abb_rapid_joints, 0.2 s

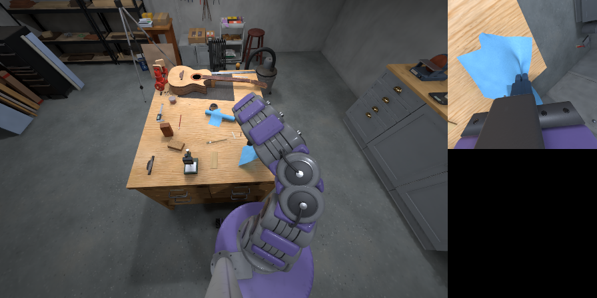R joints 31 17 -29 19 13 19 30, 527 -134 1084, -17 -42 -89, -36 -82 45, 2. Torso joints 316. Base. Head -4 58. Camera 44 136 1851, 53 -4 -85, -7 -100 0
MoveAbsJ [31.0,17.2,-29.1,18.8,13.0,18.6,30.0], vmax, fine, tool0;
g_MoveTo 1.7;
Set_torso [316.4];
Set_base [0.0,0.0,0.0];
Set_head [-4.0,58.0];

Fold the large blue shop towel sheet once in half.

MoveAbsJ [31.5,17.0,-30.7,16.7,6.7,23.1,35.4], vmax, fine, tool0;
g_MoveTo 0.5;
Set_torso [317.4];
Set_base [-0.1,-0.2,0.0];
